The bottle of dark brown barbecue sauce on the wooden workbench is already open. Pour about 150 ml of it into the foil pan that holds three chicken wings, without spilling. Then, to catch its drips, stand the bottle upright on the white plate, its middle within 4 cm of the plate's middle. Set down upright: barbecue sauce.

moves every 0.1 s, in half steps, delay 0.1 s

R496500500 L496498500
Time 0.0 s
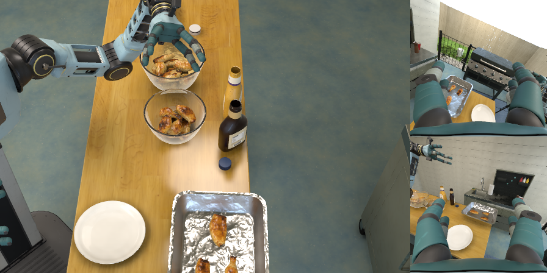C552 R400757398594507533533487407112t519434631i519566631m481566631r481434631e320821401 L488735490520507402409465478112t519566631i519434631m481434631r481566631e440798550

hold
L500494496494500506500
L503488488485498515500
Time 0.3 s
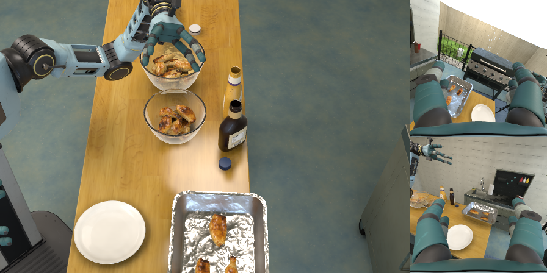C552 R400757398594507533533487407112t519434631i519566631m481566631r481434631e320821401 L488735490520507402409464479112t519566631i519434631m481434631r481566631e440798550

L509480480473498527500
L515472473462498540500e495514490
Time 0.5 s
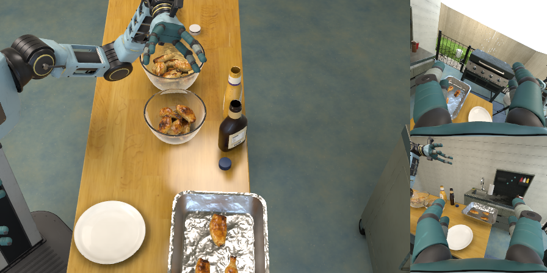C552 R400757398594507533533487407112t519434631i519566631m481566631r481434631e320821401 L489733488521502402412456481112t519566631i519434631m481434631r481566631e440798549

L522464469449500555500e493516488
L528458466437502567500e493520484
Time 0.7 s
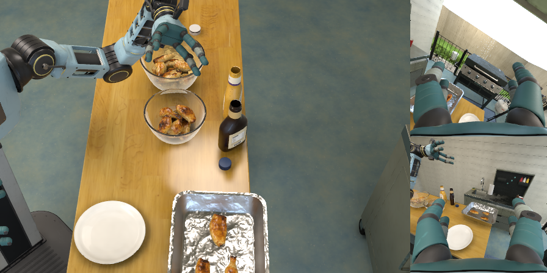C552 R400757398594507533533487407112t519434631i519566631m481566631r481434631e320821401 L491730486521492403420442487112t519566631i519434631m481434631r481566631e440799549

R496498500 L534456468424508580500e491526478
L541454474413514593500e489530475
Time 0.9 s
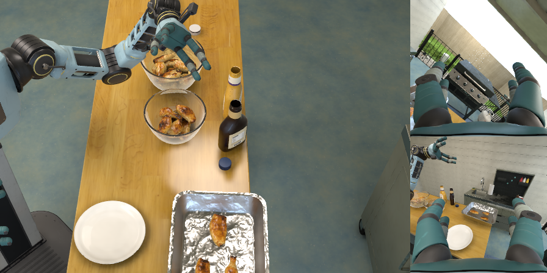C552 R400757398594507533533487407112t519434631i519566631m481566631r481434631e320821401 L494726483523478405435424502112t519566631i519434631m481434631r481566631e439801547

L549456479401522603500e486534471
L556464489390530610500e486536467
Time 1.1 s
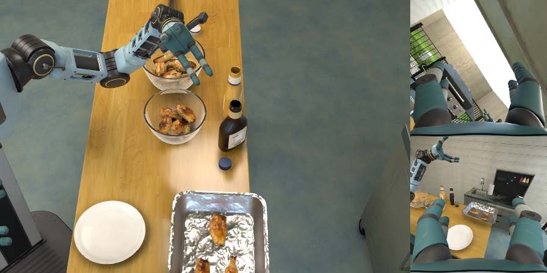C552 R400757398594507533533487407112t519434631i519566631m481566631r481434631e320821401 L499722481528461412461412527112t519566631i519434631m481434631r481566631e438803545

L562478501380538614500e484538465
L569496512368548617500e482538461
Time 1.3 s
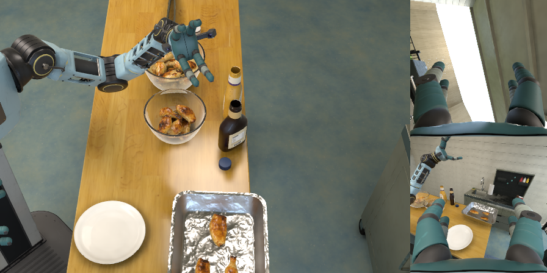C552 R400757398594507533533487407112t519434631i519566631m481566631r481434631e320821401 L504719481536444425494419558112t519566631i519434631m481434631r481566631e437806542

L573520524358554616500e480538459
L574548530348558610500e478536457
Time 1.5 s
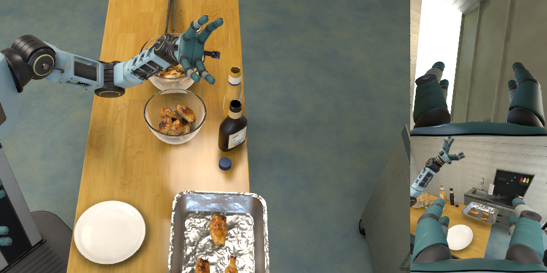C552 R400757398594507533533487407112t519434631i519566631m481566631r481434631e320821401 L511720483548432444529452583112t519566631i519434631m481434631r481566631e435810539

L566580535337558601500e476536457
L558612533329554593500e476534457
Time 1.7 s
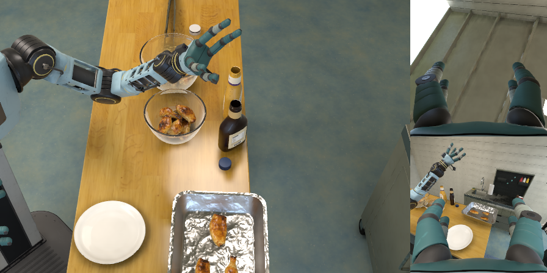C552 R400757398594507533533487407112t519434631i519566631m481566631r481434631e320821401 L518725486562429467551505586112t519566631i519434631m481434631r481566631e433813535

L544642530324548581500e476532455
L523664523323536569500e476528455
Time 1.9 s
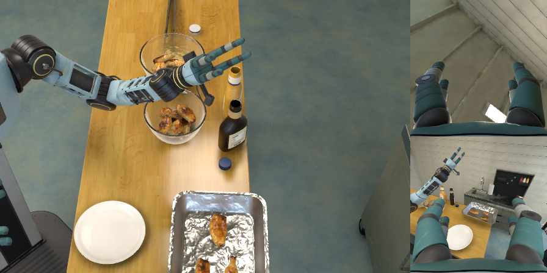C552 R400757398594507533533487407112t519434631i519566631m481566631r481434631e320821401 L523736489577437491554558561112t519566631i519434631m481434631r481566631e431816532

L505672528323522557500e476524453
L496668544324508545500e480520453
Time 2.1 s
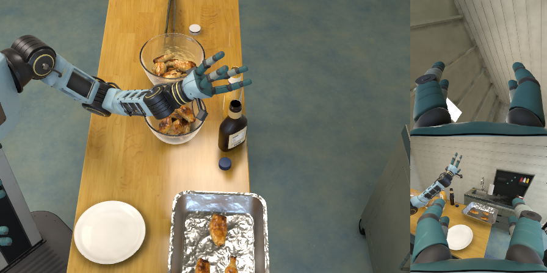C552 R400757398594507533533487407112t519434631i519566631m481566631r481434631e320821401 L524751492588454512543588518112t519566631i519434631m481434631r481566631e429818528

L493662558326494535500e483518451
L487658559331482527500e485516451
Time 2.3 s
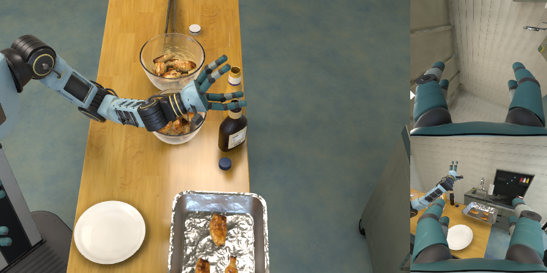C552 R400757398594507533533487407112t519434631i519566631m481566631r481434631e320821401 L524765497592476530532590471112t519566631i519434631m481434631r481566631e427820525

L480654547343472522500e487512453
L470646532359464519500e490510454
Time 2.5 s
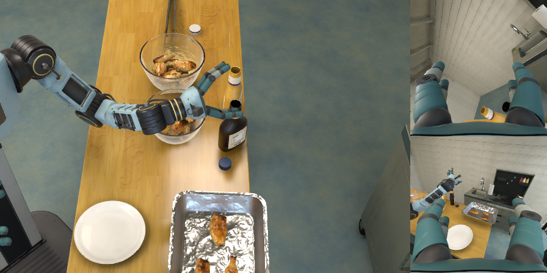C552 R400757398594507533533487407112t519434631i519566631m481566631r481434631e320821401 L523779502591500541529570434112t519566631i519434631m481434631r481566631e425821522

L461632516375458519500e492506458
L454616504393456518500e494504460
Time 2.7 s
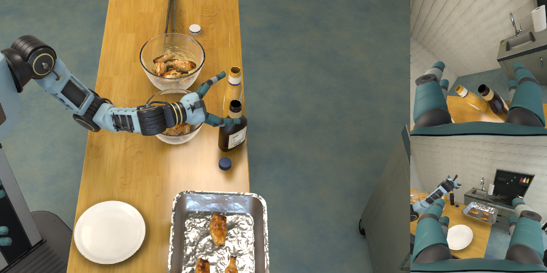C552 R400757398594507533533487407112t519434631i519566631m481566631r481434631e320821401 L520792504586522546534542416112t519566631i519434631m481434631r481566631e424822518

L454596496413458517500e494502466
L456578494431462516500e495502472
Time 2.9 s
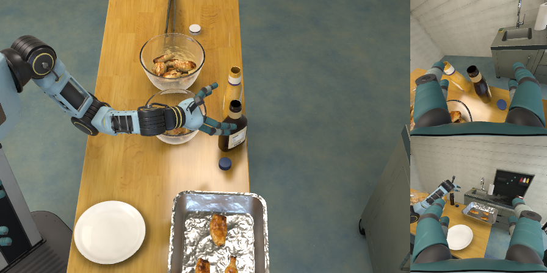C552 R400757398594507533533487407112t519434631i519566631m481566631r481434631e320821401 L516801504578540548543520412112t519566631i519434631m481434631r481566631e423822516

L462560494447468513500e497502476
L472540493462476510500e499500482
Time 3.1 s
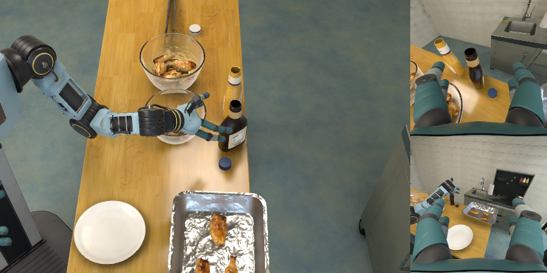C552 R400757398594507533533487407112t519434631i519566631m481566631r481434631e320821401 L513807503572551547552507415112t519566631i519434631m481434631r481566631e422822514

L482524495478484505500e501500488
L490510499
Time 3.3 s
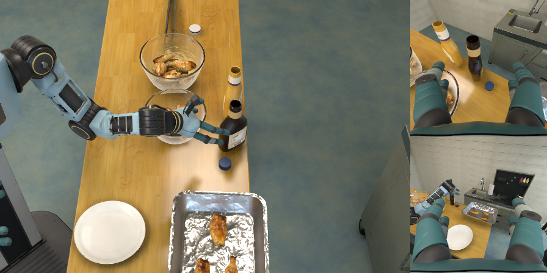C552 R400757398594507533533487407112t519434631i519566631m481566631r481434631e320821401 L511810502568556547556501417112t519566631i519434631m481434631r481566631e422822513

hold
hold
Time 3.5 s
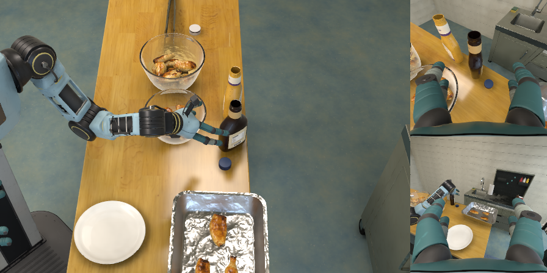C552 R400757398594507533533487407112t519434631i519566631m481566631r481434631e320821401 L511810502567557547557500418112t519566631i519434631m481434631r481566631e422823513

hold
hold
hold
L496498502
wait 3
L513510515t500495500i500505500m500505500r500495500
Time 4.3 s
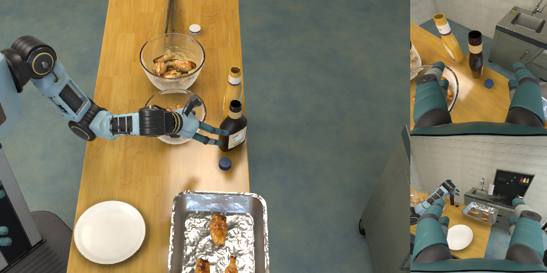C552 R400757398594507533533487407112t519434631i519566631m481566631r481434631e320821401 L511810503567557547557500418112t519566631i519434631m481434631r481566631e422823513

L532526530498498500500t500489500i500511500m500511500r500489500
L550548545498496500500t500488500i500512500m500512500r500488500
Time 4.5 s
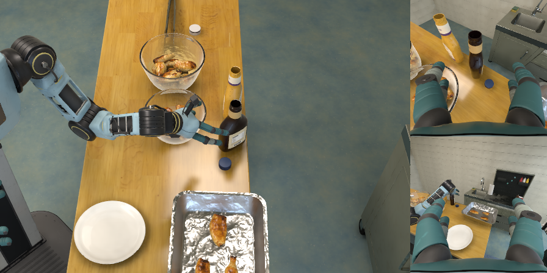C552 R400757398594507533533487407112t519434631i519566631m481566631r481434631e320821401 L512811504567557547557500418111t519563631i519436631m481436631r481564631e422823513

L559566555498494500500t500489500i500511500m500511500r500489500
L563584557t500495500i500504500m500504500r500496500e507496526
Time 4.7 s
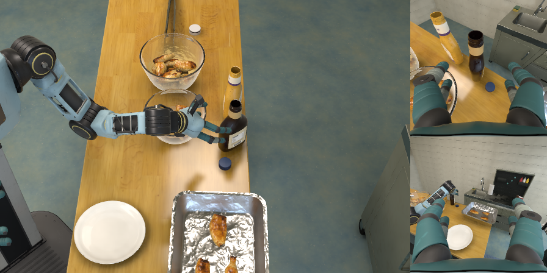C552 R400757398594507533533487407112t519434631i519566631m481566631r481434631e320821401 L517816508566558548559500419094t519555631i519444631m481444631r481555631e423822515

L559594555500498500500t500494500i500510501m500510501r500490501
L550594545i500504500m500504500r500496500
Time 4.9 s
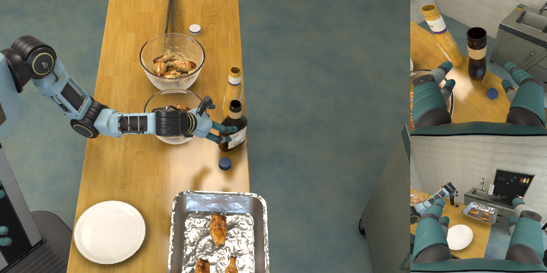C552 R400757398594507533533487407112t519434631i519566631m481566631r481434631e320821401 L522823512565558549560500420087t519551631i519447631m481447631r481552631e423822517

L538588538t500496500i500509500m500509500r500492500
L527576527t500496500i500502499m500502499r500498499
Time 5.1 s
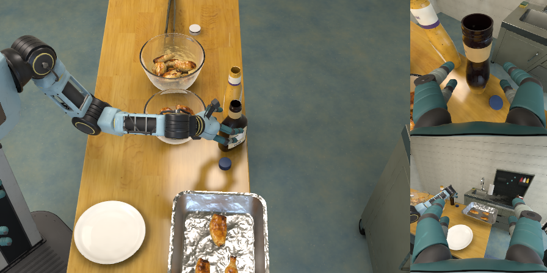C552 R400757398594507533533487407112t519434631i519566631m481566631r481434631e320821401 L527831516565558549560500420080t519548631i519452632m481452632r481548632e424822518

L519562519t500496499i500503499m500503499r500497499
L509538510t500497500i500503500m500503500r500497500
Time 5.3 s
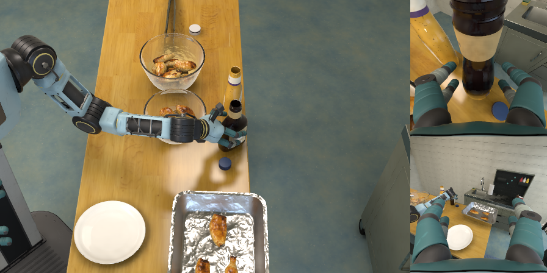C552 R400757398594507533533487407112t519434631i519566631m481566631r481434631e320821401 L529838518565558549560500420075t519546631i519455631m481455631r481546631e424822519

L502518504t500490500i500515500m500515500r500485500
Lt500499500i500501500m500501500r500499500
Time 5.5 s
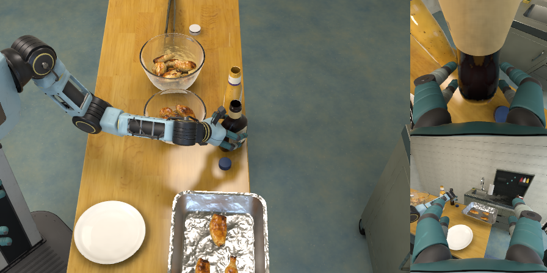C552 R400757398594507533533487407112t519434631i519566631m481566631r481434631e320821401 L530841519565558549560500420071t519544631i519456631m481456631r481544631e423822519

Lt500495500i500504500m500504500r500496500
Lt500488500i500512500m500512500r500489500
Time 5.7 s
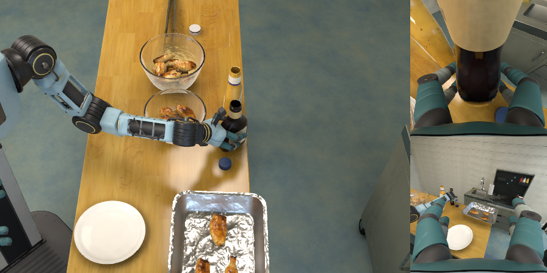C552 R400757398594507533533487407112t519434631i519566631m481566631r481434631e320821401 L530842519565558549560500420062t519540631i519461631m481461631r481539631e423822519

Lt500488500i500512500m500512500r500488500
Lt500488500i500512500m500512500r500488500
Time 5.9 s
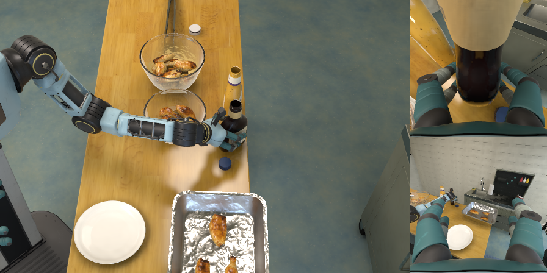C552 R400757398594507533533487407112t519434631i519566631m481566631r481434631e320821401 L530842519565558549560500420051t519533631i519466632m481466632r481534632e423822519

Lt500496499i500507498m500507498r500494498
Lt500485496i500523493m500523493r500479494
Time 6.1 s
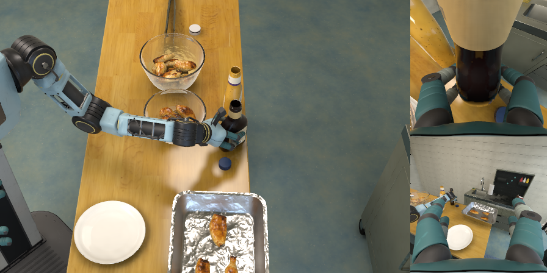C552 R400757398594507533533487407112t519434631i519566631m481566631r481434631e320821401 L530842519565558549560500420044t519530630i519470631m481470631r481529631e423822519

Lt500476492i500537485m500537485r500465486
Lt500473490i500540482m500541482r500461483
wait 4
L496496498
hold
hold
L498474500e508496504
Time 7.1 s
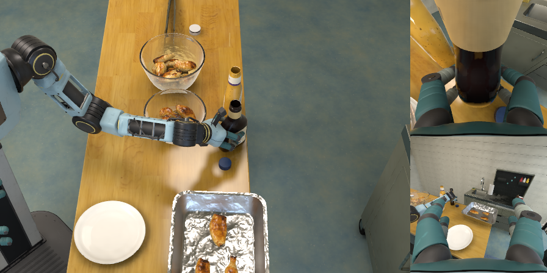C552 R400757398594507533533487407112t519434631i519566631m481566631r481434631e320821401 L530842519565558549560500420044t519530630i519470631m481470631r481529631e423822519

L498452498e512494505
L498430496504508502500
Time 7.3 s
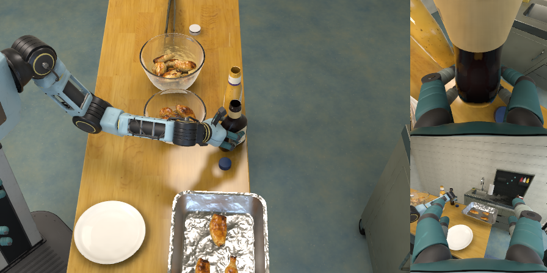C552 R400757398594507533533487407112t519434631i519566631m481566631r481434631e320821401 L531839519565558549560500420044t519530630i519470631m481470631r481529631e424822519

L496420492508518506500
L497418484515530509500
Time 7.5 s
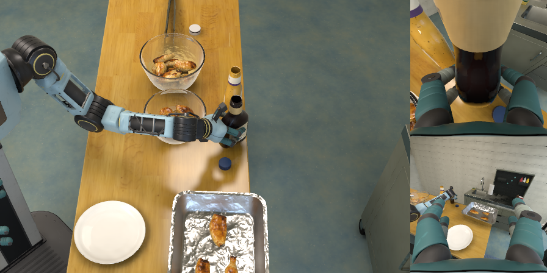C552 R400757398594507533533487407112t519434631i519566631m481566631r481434631e320821401 L531833518566558547556502417044t519530630i519470631m481470631r481529631e425821520

L501422474521536511500
L502434460525540511500
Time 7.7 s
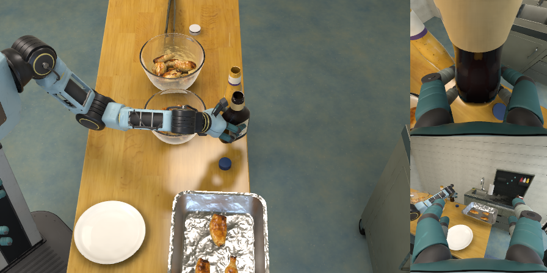C552 R400757398594507533533487407112t519434631i519566631m481566631r481434631e320821401 L531826516569558543547509412044t519530630i519470631m481470631r481529631e426820522

L505444450524540509500
L505458440524540509500e523484511
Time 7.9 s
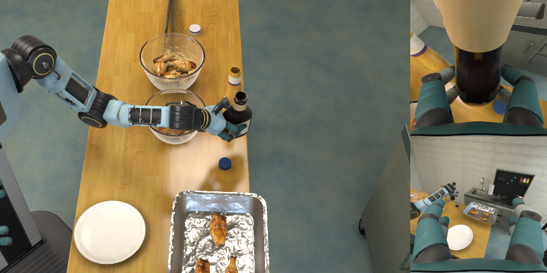C552 R400757398594507533533487407112t519434631i519566631m481566631r481434631e320821401 L531822512572557539536517408044t519530630i519470631m481470631r481529631e428819522

L507466436526538507500
L506474432526538507500
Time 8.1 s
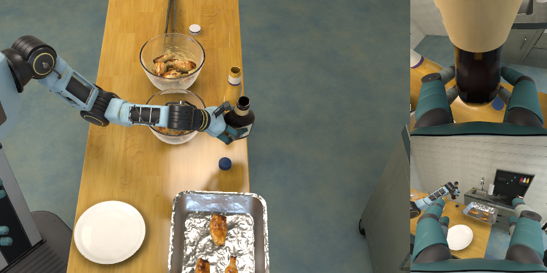C552 R400757398594507533533487407112t519434631i519566631m481566631r481434631e320821401 L532819507575556535525525406044t519530630i519470631m481470631r481529631e430818523

L506480430528540505500
L506484430528540503500t500472490i500541481m500541481r500460482
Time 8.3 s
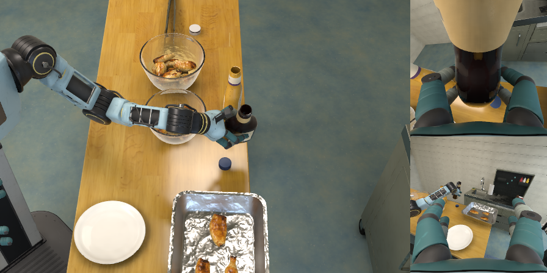C552 R400757398594507533533487407112t519434631i519566631m481566631r481434631e320821401 L533817501578555531514533407044t519530630i519470631m481470631r481529631e432817523

L506488430528540501500
L506490430528538501500
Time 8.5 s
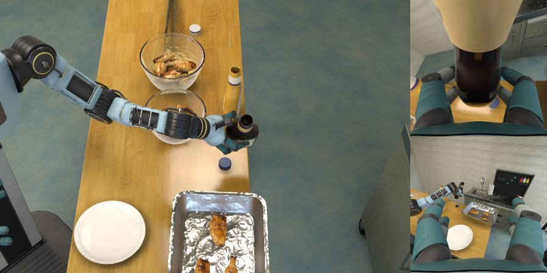C552 R400757398594507533533487407112t519434631i519566631m481566631r481434631e320821401 L534816494581553526503541409044t519530630i519470631m481470631r481529631e433816523

L506492430528538499500
L506494430528538497500e518486503
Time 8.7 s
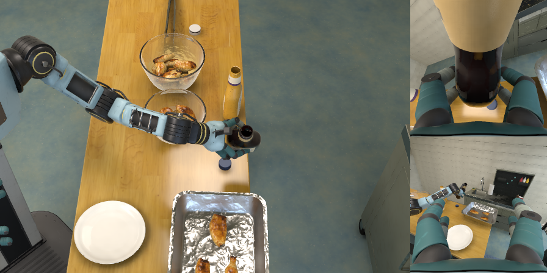C552 R400757398594507533533487407112t519434631i519566631m481566631r481434631e320821401 L535816488584550522493549413044t519530630i519470631m481470631r481529631e434815523

L506496430528540495500
L506498430528540493500
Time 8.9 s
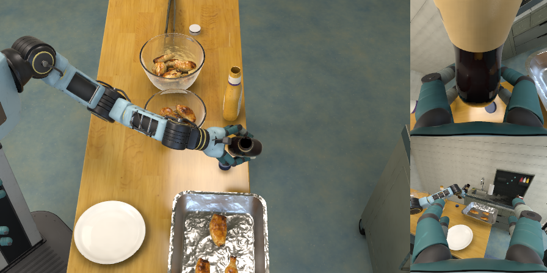C552 R400757398594507533533487407112t519434631i519566631m481566631r481434631e320821401 L536816482586548516484556419044t519530630i519470631m481470631r481529631e436814523

L506498432528538493500
L506498432528538491500
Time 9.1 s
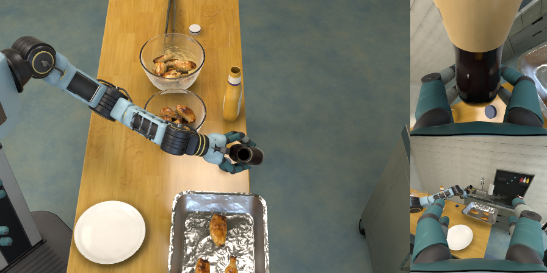C552 R400757398594507533533487407112t519434631i519566631m481566631r481434631e320821401 L537816476589545510477563426044t519530630i519470631m481470631r481529631e437813523

L506498432527538489500
L504500432525538487500
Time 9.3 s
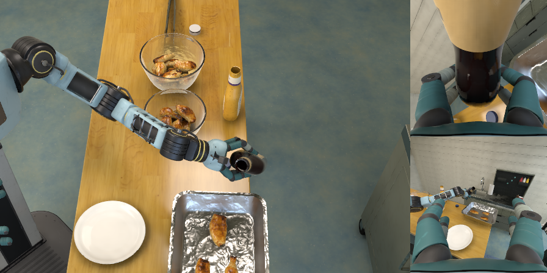C552 R400757398594507533533487407112t519434631i519566631m481566631r481434631e320821401 L538816470591542504471570435044t519530630i519470631m481470631r481529631e438812523

L504500432525538485500
L506500432525538483500
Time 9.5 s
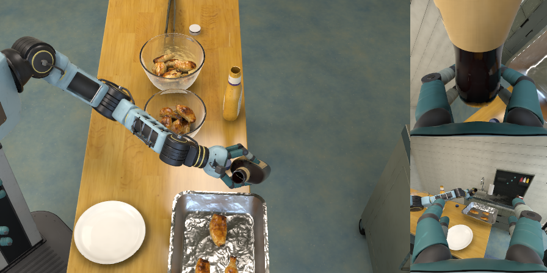C552 R400757398594507533533487407112t519434631i519566631m481566631r481434631e320821401 L539817464593538497467576444044t519530630i519470631m481470631r481529631e439811523

L506500432525540483500
L506500432523540481500
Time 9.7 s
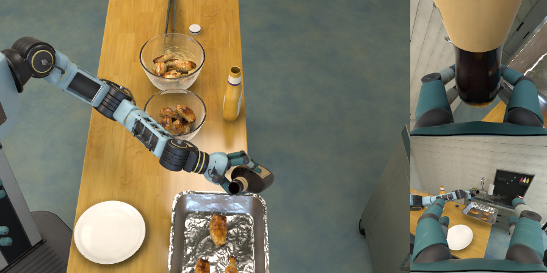C552 R400757398594507533533487407112t519434631i519566631m481566631r481434631e320821401 L540817458594533489465582454044t519530630i519470631m481470631r481529631e440810522

L507500434521538479500e518484497
L507500436521536479500
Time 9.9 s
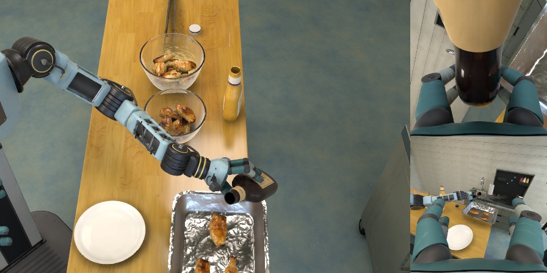C552 R400757398594507533533487407112t519434631i519566631m481566631r481434631e320821401 L541817451594529481466586463044t519530630i519470631m481470631r481529631e441809522

L507498440519534479500
L503498448515530481500
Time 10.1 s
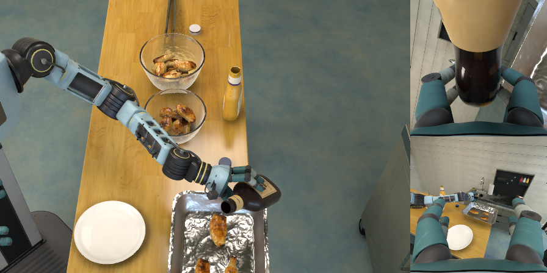C552 R400757398594507533533487407112t519434631i519566631m481566631r481434631e320821401 L542818446593525473468590472044t519530630i519470631m481470631r481530631e443808521

L502496458511526485500
L499496474
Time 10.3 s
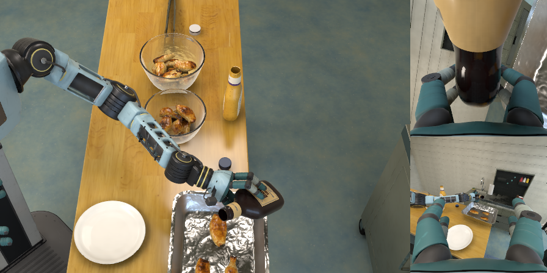C552 R400757398594507533533487407112t519434631i519566631m481566631r481434631e320821401 L542818442592521467470593478044t519530630i519470631m481470631r481530631e444807520

L497494488502508496500
hold
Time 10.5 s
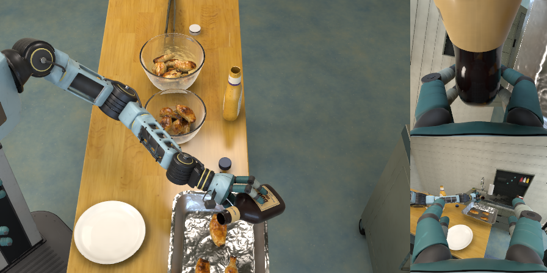C552 R400757398594507533533487407112t519434631i519566631m481566631r481434631e320821401 L543818440591520464471594480044t519530630i519470631m481470631r481530631e444807520

hold
hold
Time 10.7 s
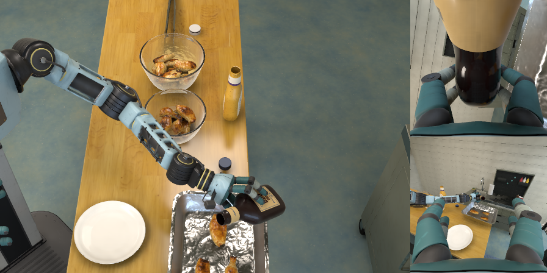C552 R400757398594507533533487407112t519434631i519566631m481566631r481434631e320821401 L543818440591520464471594480044t519530630i519470631m481470631r481530631e444807520

hold
hold
